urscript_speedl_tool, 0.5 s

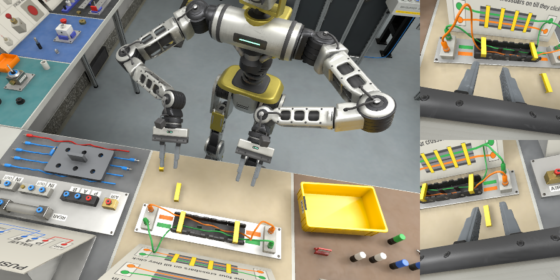R -121 738 430, -7 64 -77, -99 0 10, 34. L 127 733 371, -28 60 -75, -94 0 34, 38. Base. Camera 877, 2 81 58, 100 -2 0

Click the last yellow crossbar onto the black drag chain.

speedl(in_tool([-0.137, 0.096, -0.106, 0.07, 0.01, -0.08]), a=5) # right
rq_move(177) # right
speedl(in_tool([0.003, 0.237, 0.049, 0.20, -0.17, -0.15]), a=5) # left
rq_move(168) # left
set_base([0.000, 0.000, 0.000])
